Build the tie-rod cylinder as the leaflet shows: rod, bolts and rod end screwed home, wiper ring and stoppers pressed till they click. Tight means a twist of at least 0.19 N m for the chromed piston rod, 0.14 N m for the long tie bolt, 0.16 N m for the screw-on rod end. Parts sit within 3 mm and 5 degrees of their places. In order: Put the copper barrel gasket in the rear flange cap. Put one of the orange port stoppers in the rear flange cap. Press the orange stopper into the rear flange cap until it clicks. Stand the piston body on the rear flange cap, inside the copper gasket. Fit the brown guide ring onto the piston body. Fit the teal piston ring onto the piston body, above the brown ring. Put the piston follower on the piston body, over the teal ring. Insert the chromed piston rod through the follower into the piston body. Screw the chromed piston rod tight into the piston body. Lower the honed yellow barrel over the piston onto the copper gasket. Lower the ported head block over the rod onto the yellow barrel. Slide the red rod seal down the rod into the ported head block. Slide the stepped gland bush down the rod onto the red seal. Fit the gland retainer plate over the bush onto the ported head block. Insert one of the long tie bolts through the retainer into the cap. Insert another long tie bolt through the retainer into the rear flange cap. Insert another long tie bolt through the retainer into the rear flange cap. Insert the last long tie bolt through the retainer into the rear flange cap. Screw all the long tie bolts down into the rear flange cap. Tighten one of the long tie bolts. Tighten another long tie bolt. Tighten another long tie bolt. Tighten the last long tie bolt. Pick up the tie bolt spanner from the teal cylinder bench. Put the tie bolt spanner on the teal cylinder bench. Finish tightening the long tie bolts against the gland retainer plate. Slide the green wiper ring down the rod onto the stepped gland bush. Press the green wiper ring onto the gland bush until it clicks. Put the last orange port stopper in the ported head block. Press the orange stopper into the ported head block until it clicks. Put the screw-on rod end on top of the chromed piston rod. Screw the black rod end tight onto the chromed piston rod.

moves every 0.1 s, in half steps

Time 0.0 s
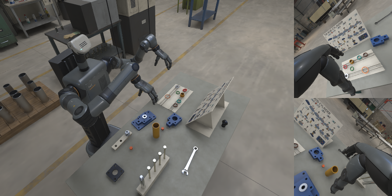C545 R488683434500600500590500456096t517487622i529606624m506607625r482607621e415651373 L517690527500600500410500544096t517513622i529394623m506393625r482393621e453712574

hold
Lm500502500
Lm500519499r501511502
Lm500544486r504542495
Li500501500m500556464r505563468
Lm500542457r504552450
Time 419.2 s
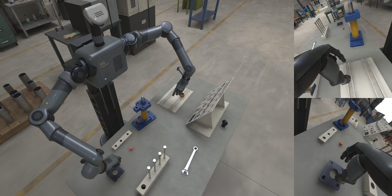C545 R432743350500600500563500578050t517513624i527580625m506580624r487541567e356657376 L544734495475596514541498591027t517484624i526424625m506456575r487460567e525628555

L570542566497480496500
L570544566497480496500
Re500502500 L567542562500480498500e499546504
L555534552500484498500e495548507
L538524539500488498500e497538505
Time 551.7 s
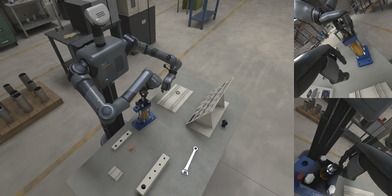C545 R480708464496600503438495578004t517532623i525559624m506545563r486543557e436664386 L520717485486596476548528583013t516475623i525433625m506456575r487460567e482678580

R500502498500500502500
hold
R500500500
hold
hold
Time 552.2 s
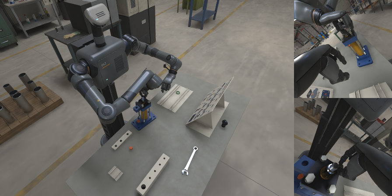C545 R480708464495600503438494578004t517532623i525559625m506545563r486543557e436664386 L520717485486596476548528583013t516475623i525433625m506456575r487460567e482678580

R500500500
R500502500
R500504500502500502500
hold
R500504498500500500500
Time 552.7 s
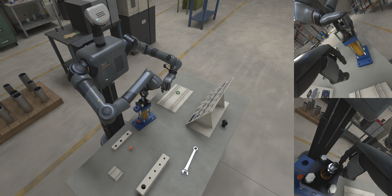C545 R480709464494600504438493578004t517532623i525559625m506545563r486543557e436664386 L520717485486596476548528583013t516475623i525433625m506456575r487460567e482678580

hold
R500504500
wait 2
R500500500
R498496498
R498496498502500500500
R500496498504500499500
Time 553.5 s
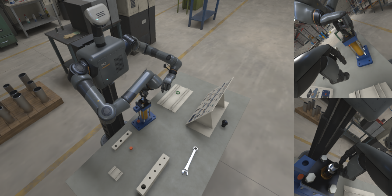C545 R480709463495600505438493578004t517532623i525559625m506545563r486543557e436664386 L520717485486596476548528583013t516475623i525433625m506456575r487460567e482678580

R500498498504500499500
hold
hold
hold
hold
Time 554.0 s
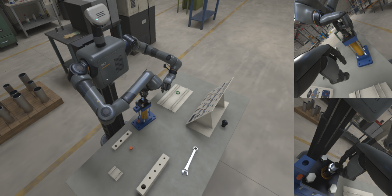C545 R480709463495600506438492578004t517532623i525559625m506545563r486543557e435665385 L520717485486596476548528583013t516475623i525433625m506456575r487460567e482678580

R500498502498500500500
hold
R500498500498500500500
R500500500
hold
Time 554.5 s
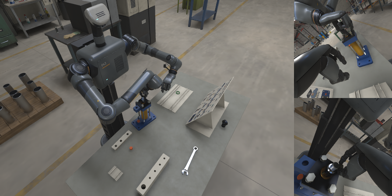C545 R480708463495600505438493578004t517532623i525559625m506545563r486543557e436664386 L520717485486596476548528583013t516475623i525433625m506456575r487460567e482678580

Rt502512497
hold
hold
R500500500
R500502500
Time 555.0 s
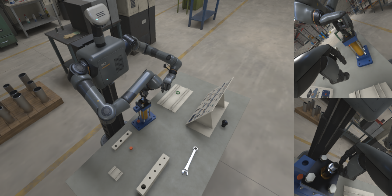C545 R480709463495600505438493578003t516532623i525559625m506545563r486543557e436664386 L520717485486596476548528583013t516475623i525433625m506456575r487460567e482678580

R500504500
R500504500
hold
hold
hold
R498502500
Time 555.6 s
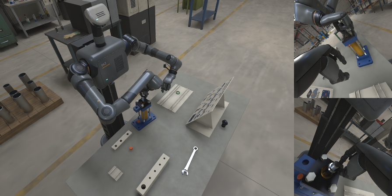C545 R480709464495600505438493578003t516532623i525559625m506545563r486543557e435665386 L520717485486596476548528583013t516475623i525433625m506456575r487460567e482678580

R498504500
R500504500
R500504500
hold
hold
Rt502509498i499492498
